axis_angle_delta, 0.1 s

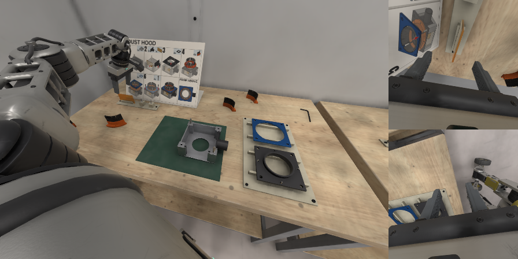R 361 -262 176, 0 1 -100, -94 -33 -1, 48. L 398 694 93, -12 32 -94, -94 -35 0, 80. Base. Head 35 45. Camera 106 47 402, 58 41 -71, 58 -82 0

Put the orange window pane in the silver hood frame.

right position: 0.0 -0.2 0.1; rotation: -0.95 0.23 0.18 0.7
left position: 0.0 0.0 0.0
base: 0.0 0.0 0.0
head: -0.1 0.0
